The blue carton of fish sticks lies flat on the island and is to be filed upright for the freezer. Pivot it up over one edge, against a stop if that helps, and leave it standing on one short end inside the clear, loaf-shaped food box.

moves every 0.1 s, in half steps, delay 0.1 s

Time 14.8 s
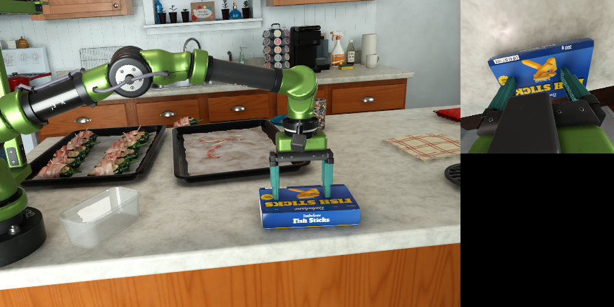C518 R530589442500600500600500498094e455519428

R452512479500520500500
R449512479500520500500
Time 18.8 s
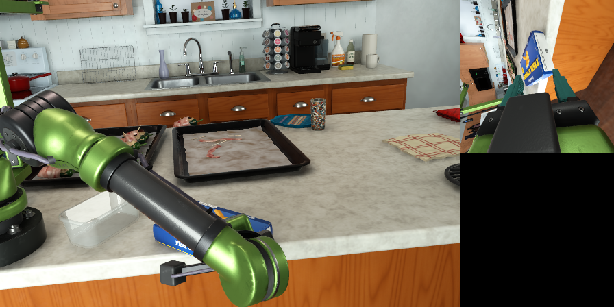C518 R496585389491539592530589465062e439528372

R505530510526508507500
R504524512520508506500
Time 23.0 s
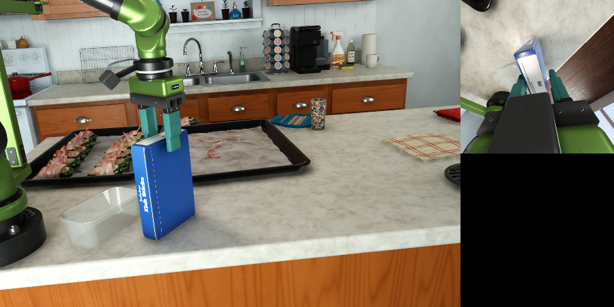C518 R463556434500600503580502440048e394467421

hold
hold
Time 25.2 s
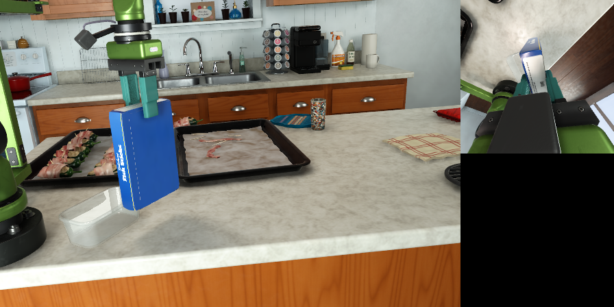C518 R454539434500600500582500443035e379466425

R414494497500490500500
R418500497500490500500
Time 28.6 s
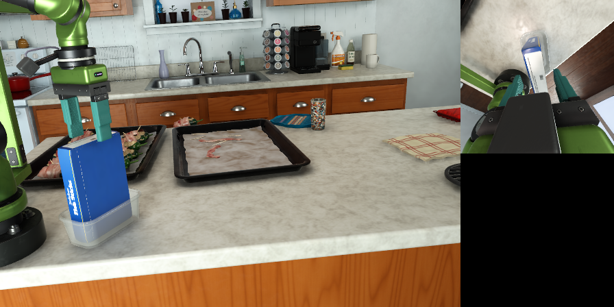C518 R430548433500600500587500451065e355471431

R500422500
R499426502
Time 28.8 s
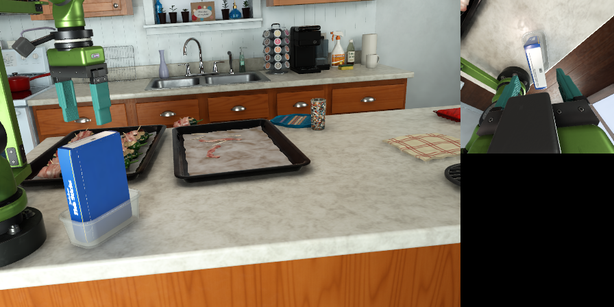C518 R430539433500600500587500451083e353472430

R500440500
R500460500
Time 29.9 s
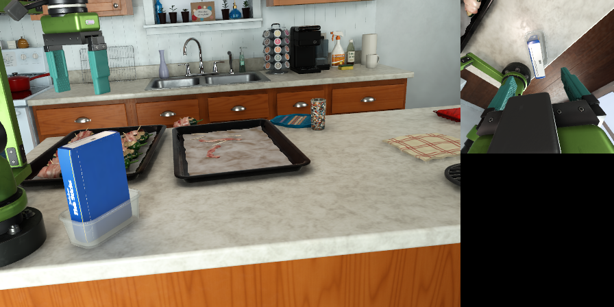C518 R430528433500600500587500451094e353472429

done
